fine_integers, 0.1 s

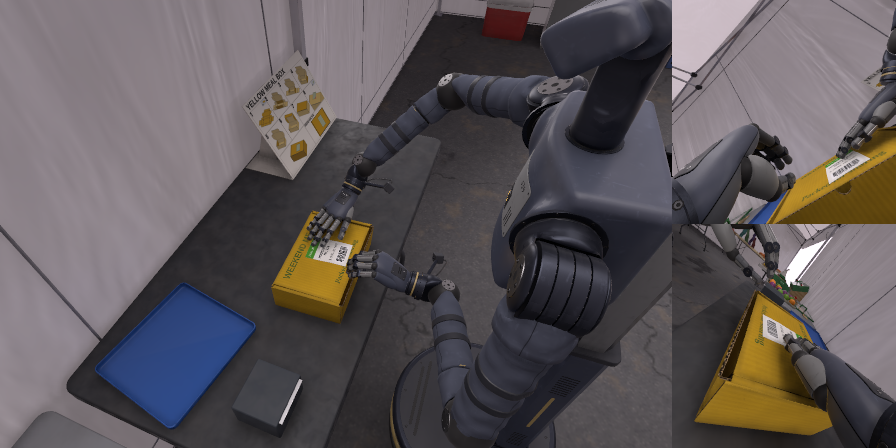R 524 -157 803, 8 27 -96, 27 92 28, 30, tips 56 104 74, 27 143 97, 4 153 102, -18 145 97, -40 123 85. L 416 6 901, 87 1 -49, -49 0 -87, 11, tips 14 -33 124, 21 -60 125, 4 -59 126, -12 -60 121, -27 -62 109. Base. Camera 219 621 1759, 25 -63 -73, -94 -34 -3
52378,-15717,80341,4340,30353,4338,2963,5555,10379,7410,2674,14337,9696,392,15348,10156,-1758,14487,9706,-3996,12305,8537,41568,564,90073,-15812,15652,-9164,1100,1446,-3348,12434,2102,-5954,12515,420,-5942,12559,-1225,-6042,12145,-2742,-6198,10920,0,0,0

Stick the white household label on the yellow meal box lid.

52696,-16025,80018,4655,30453,4031,1507,5627,10341,7404,2677,14316,9719,83,14457,11045,-1767,14475,9718,-4004,12307,8545,41648,550,90023,-15819,15661,-9154,1103,1403,-3332,12397,2093,-5902,12518,423,-5936,12562,-1223,-6049,12142,-2747,-6202,10918,-8,2,1
